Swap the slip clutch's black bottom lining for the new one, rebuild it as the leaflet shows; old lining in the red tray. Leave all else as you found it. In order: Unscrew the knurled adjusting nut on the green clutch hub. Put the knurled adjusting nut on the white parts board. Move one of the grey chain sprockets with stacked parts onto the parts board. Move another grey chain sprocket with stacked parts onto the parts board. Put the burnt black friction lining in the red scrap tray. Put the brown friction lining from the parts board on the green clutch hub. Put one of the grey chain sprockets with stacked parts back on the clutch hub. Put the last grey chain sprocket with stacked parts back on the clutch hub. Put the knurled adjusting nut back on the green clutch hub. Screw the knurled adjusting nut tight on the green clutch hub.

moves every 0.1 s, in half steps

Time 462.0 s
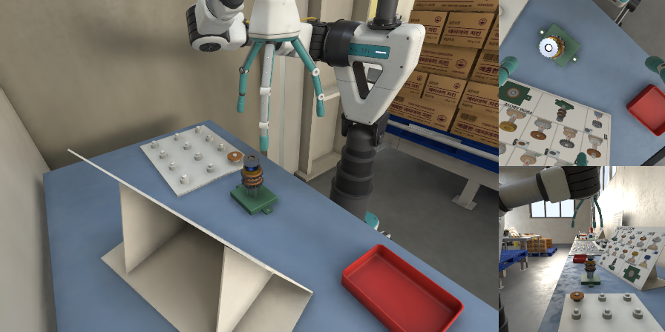C534 R511552372500600500571500429175t500404700i583548700m417548700e474519447

R503498499
B500505500
B500518500
B500534500
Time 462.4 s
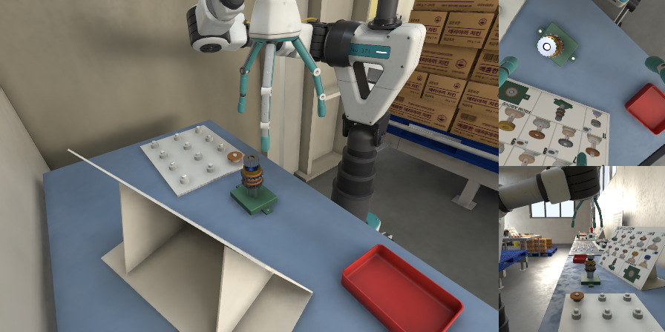C534 R512552371501600499571499429175t500404700i583548700m417548700e476519445

B500547500
B500553500
B500549499
B500536499
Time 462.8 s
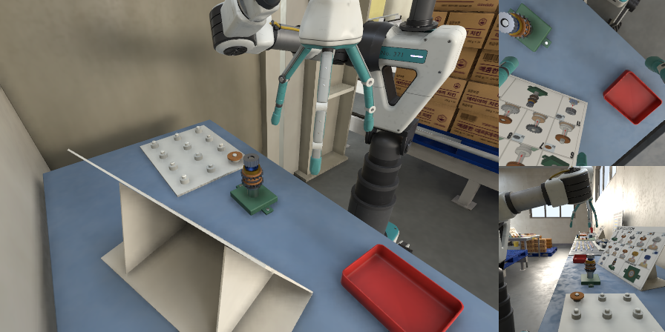C534 R530552353500600501571501429175t500404700i583548700m417548700e492518429

B500518500
hold
hold
hold
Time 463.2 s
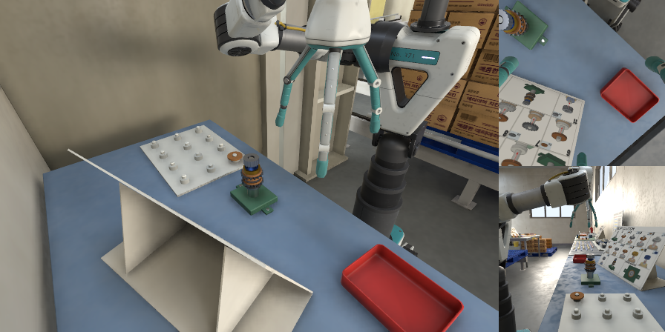C534 R529552354500600500571500429175t500404700i583548700m417548700e493519429

hold
hold
R494502513502542501500t500501500i499500500m501500500e489452541 B500500500
R475506536502586501500t500507500i494497500m506497500e482404592
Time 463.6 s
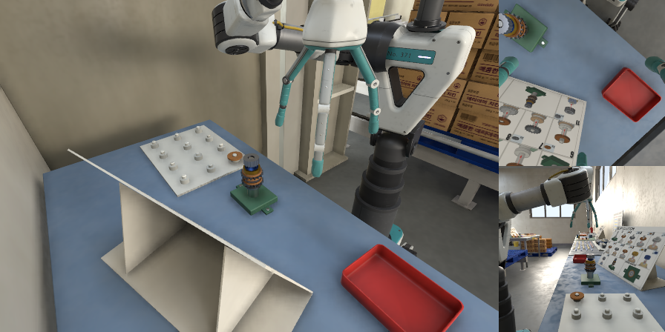C534 R529553354500600501564500423175t500405700i583548700m418548700e493518429

R451510564499622502500t500512500i490494500m510494500e479380629
R437514580497634501500t500511500i490494500m510494500e477410632
R434520581498638499500t500511500i491494500m509494500e475452621
R433524583499640497500t500511500i490494500m509494500e473480613
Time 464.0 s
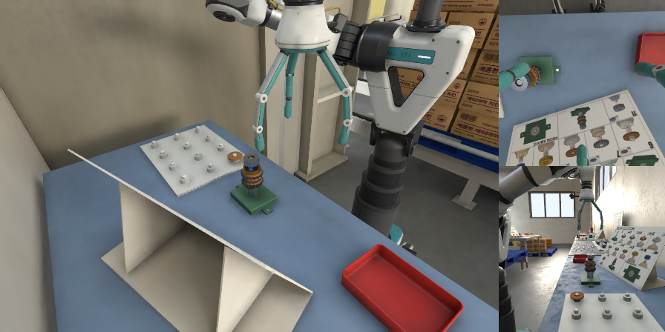C534 R519555366500600500497500400147t500420700i569540700m431540700e489502449

R434526581499640497500t500511500i491495500m509495500e475494607
R438528583500640500500t500511500i490495500m510495500e479498604
R439534582500640500500t500511500i490495500m510495500e482504600
R439540577502640501500t500511500i490494500m510495500e484508596
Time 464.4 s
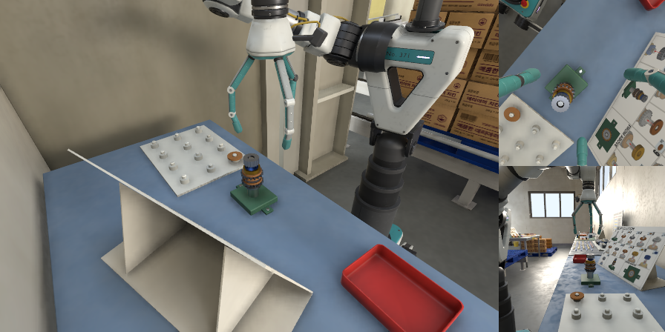C534 R508561379500600499428500430118t500435700i557533700m443533700e486501466

R443552572500640500500t500511500i490494500m510494500e486516590
R450560565500640500500t500511500i490494500m510494500e489520580
R463564550501640498500t500511500i490494500m510494500e492518565
R477558533500632500500t500511500i490494500m510494500
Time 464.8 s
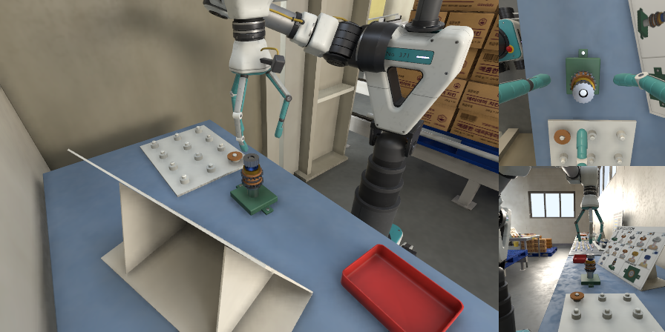C534 R500570389501600500400501499089t500449700i544526700m456526700e484503479

R490540515502596501500t500512500i490494500m510494500
R500522507502556501500t500505499i494497499m506496499
Rt500518496i477487495m523487495
R503500499t500502500i498499500m502499500
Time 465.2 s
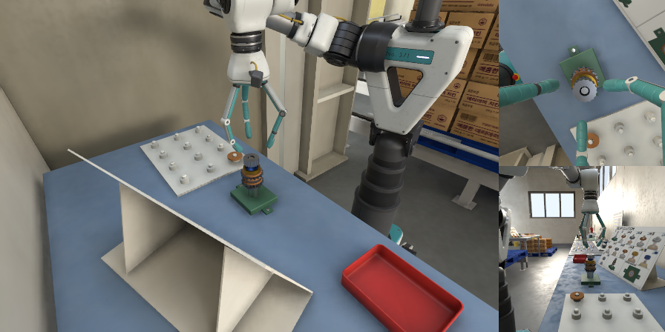C534 R499574391500600500405500532051t500466697i527516697m473516697e484504481

Rt500511499i488493498m512493498
Rt500493502i510506502m490505502
Rt500495501
Ri509505502
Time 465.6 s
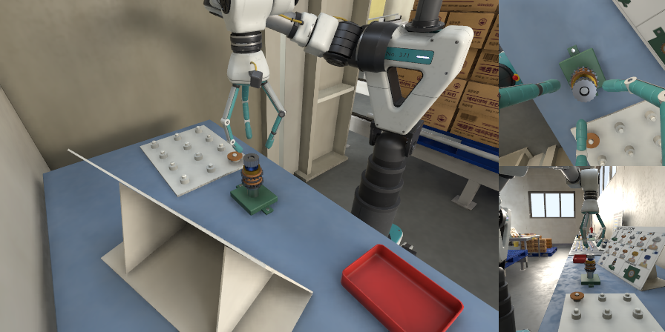C534 R499574391500600500405500532065t500461699i533520699m466519699e484504481

Rm497502501
R499508502
R493520503
R491538503
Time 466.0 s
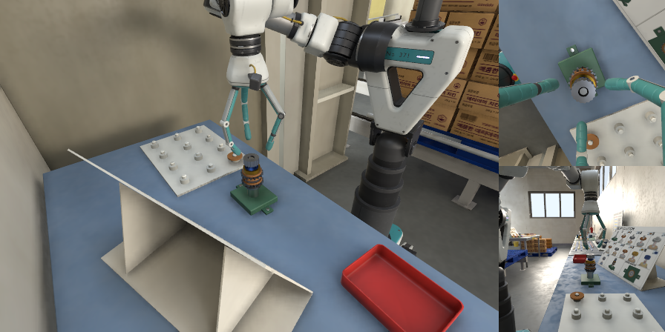C534 R498576391500600500405500532068t500460700i535520700m465520700e484504481

R493550503
R499552502
R503546499
R504530501
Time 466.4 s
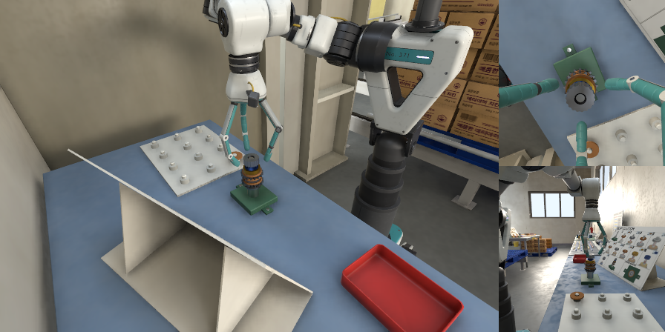C534 R497584391500600500405500532068t500460700i535520700m465520700e482508481

hold
hold
hold
R503498499
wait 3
R506496499
hold
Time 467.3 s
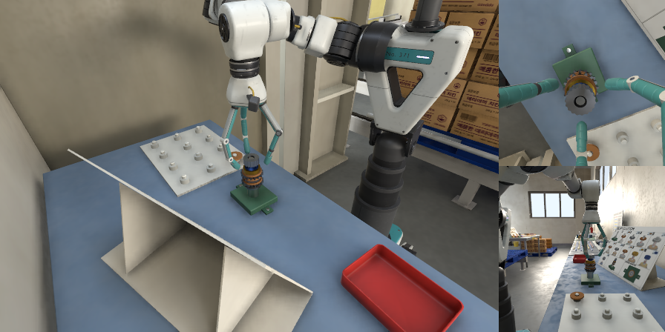C534 R497586391500600500405500532068t500460700i535520700m465520700e482509481

hold
R503496499
R503496499
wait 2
R502498501t500504500i496498500m504498500
R502500501t500510500i492495500m509495500
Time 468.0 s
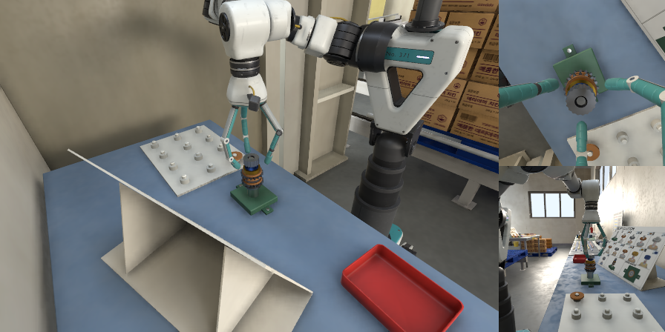C534 R498585391500600500405500532067t500460700i534520700m465520700e482509481

Rt500512500i489494500m511494500
Rt500512500i489494500m511494500
Rt500511500i489494500m510494500
R504498501499498502500t500506499i494496498m507496498
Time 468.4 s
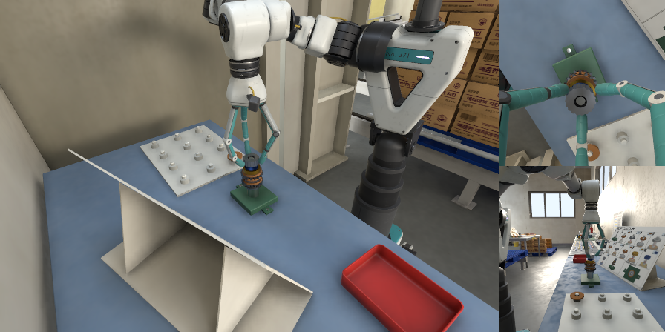C534 R497586391500600500405500532038t500475700i521513700m478513700e482509481

R503498499499496502500t500512496i487492495m515491495
R503498499500490500500t500519493i479488491m524486490
R503498499500484500500t500514496i485491495m518489494e501498503
R503496499500474500500t500513496i486492495m517489494
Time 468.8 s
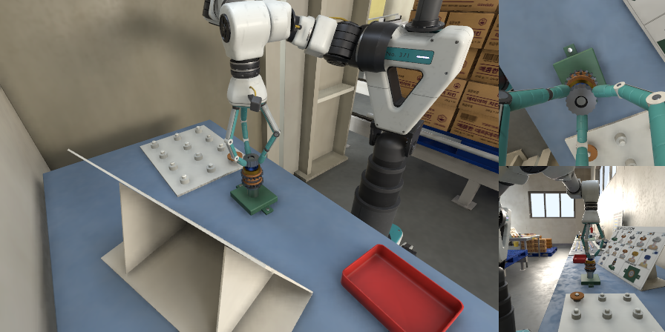C534 R498586391500600500404500528033t500477699i519512698m479512699e482509481

R503496499500452500500
R502496501500428500500t500514496i486490495m520489493
R502496501500396500500t500516495i484488494m523489492
R502496501499372502500t500518494i481486492m525488490e495518504
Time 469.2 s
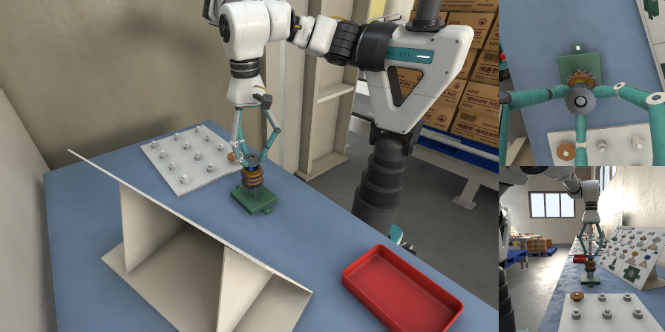C534 R498586391500600500400500495033t500476699i518512698m478511699e482510481

R502496501499356502500t500519494i480486492m526487490
R502496501500350500500
R500496500500346500500
R500496500500346500500e494520501
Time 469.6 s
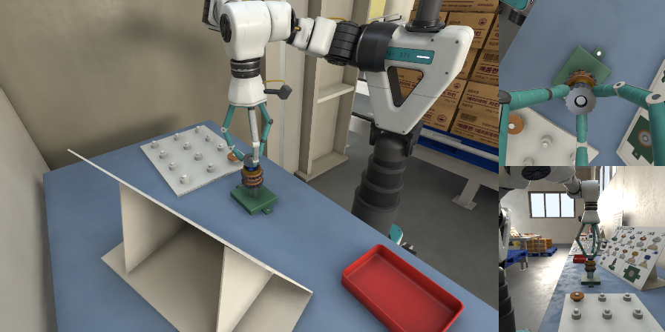C534 R498586391500600500434500425033t500476699i519511698m480512699e481514481

R500496500500346500500
R501496498501346503500
R501496498499346502500i477488492m523486491e496518499
R501496498499346502500
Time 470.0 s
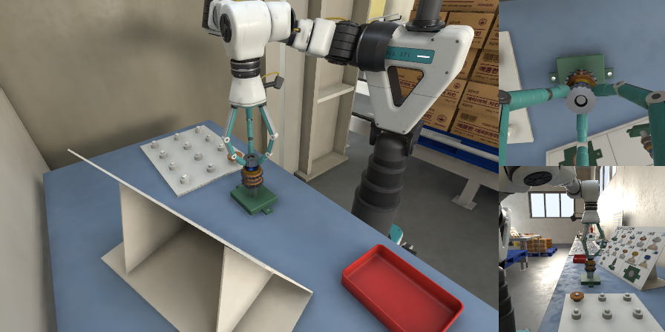C534 R498586391500600500511500401033t500476699i520510698m480512699e480517481

R498496499500346500500
R499496497502346501500e496522499
R499496497502346501500
R499496497499346502500e496514502
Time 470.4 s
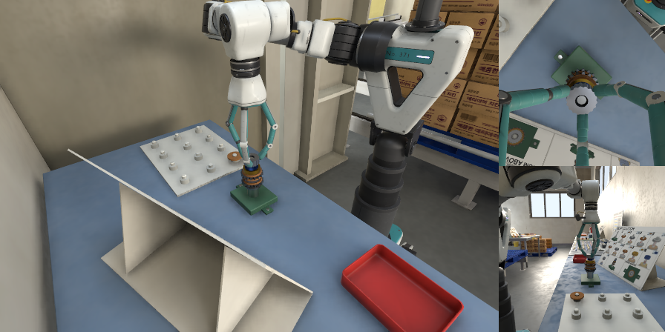C534 R498586391500600500582500442033t500477698i520511699m481512699e479519480

R499496497499346502500
R499496497499344502500
R502496497499344502500i476487491m523484491e497516501
R502496497500346500500
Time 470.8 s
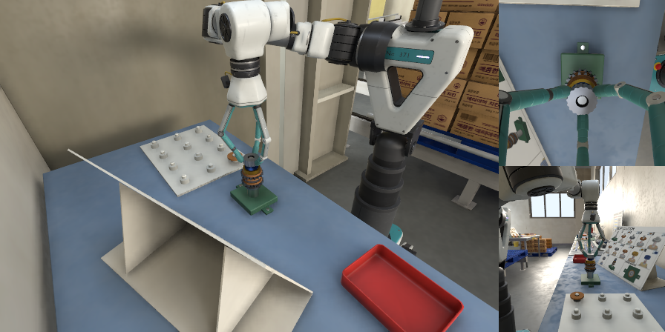C534 R498586391500600500597500523033t500478698i519512699m480513699e479522480

R502496497500346500500
R502496497500346500500e496518502
R502496497499346502500
R504496498499348502500
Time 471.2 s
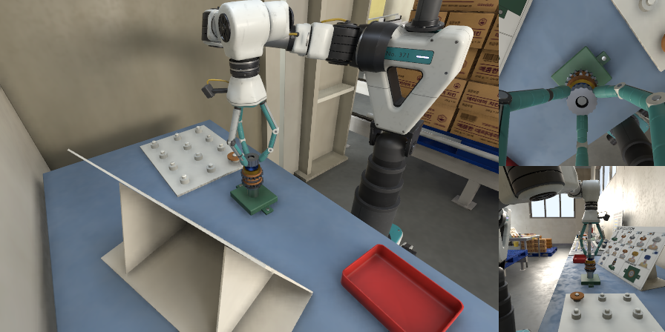C534 R497586391500600500548500587033t500478698i518513699m479512699e478524480

R504496498499368502500e498514503
R504496498500394500500t500517495i479485491m525485490
R504496498500434500500t500514496i483487493m521487492
Rt500511497i487490495m518489494
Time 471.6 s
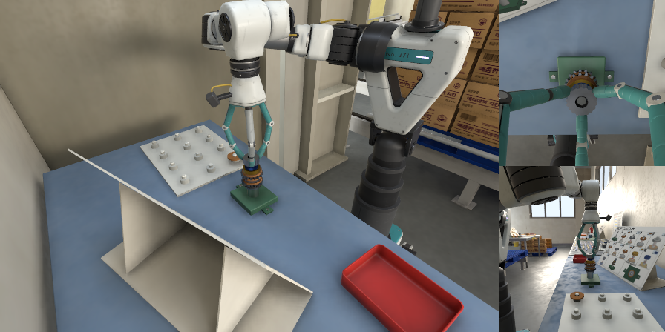C534 R497586391500600500487500599033t500477698i518512699m479512699e478526479

Rt500512497i485489494m519488493
Rt500514496i482488493m522487491
Rt500517495i480486492m525485490
Ri479485491m526485489
R503496499500502500500t500509498i489492497m513492496
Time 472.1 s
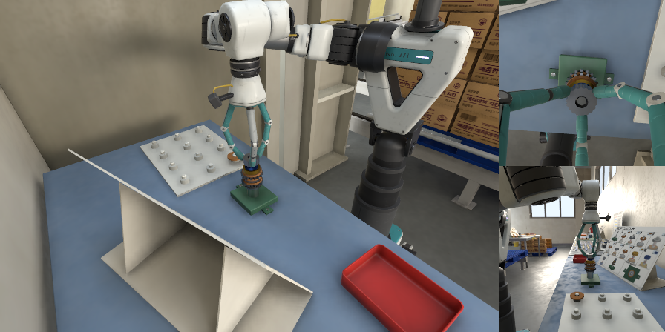C534 R497586391500600500482500598033t500477698i518512699m479512699e478526479

R504496501500508500500t500499500i500500501m500500501
R504498501500526500500t500499500i501501500m499500500
R504498501500550500500t500498500i501501500m499501500
R504498501500582500500t500498500i501501499m498500499e500494510
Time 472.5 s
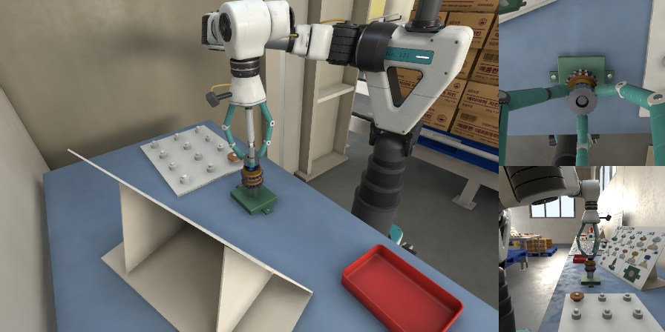C534 R498585391500600500498500600039t500475699i521513699m477514700e478526479

R503498499499614502500t500498500i501501500m498501500
R503498499499638502500t500498500i501501500m498501500
R504498501500652500500i503501500e502486511
R504498501500656500500t500499500
